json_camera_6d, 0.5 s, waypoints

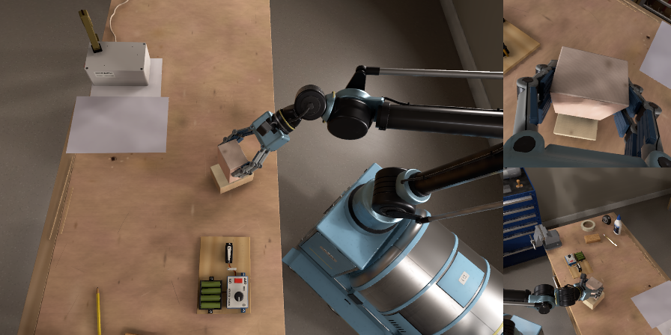R -49 -23 889, -76 54 36, -44 -83 33, 76. Camera 938, 9 -40 -91
{"arm": {"position": [-0.049, -0.023, 0.889], "rotation": [-0.476, -0.090, -0.875, -0.443, -0.835, 0.327], "gripper": 0.076}}

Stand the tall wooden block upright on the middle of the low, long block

{"arm": {"position": [-0.051, -0.016, 0.906], "rotation": [-0.475, -0.090, -0.875, -0.443, -0.835, 0.326], "gripper": 0.067}}
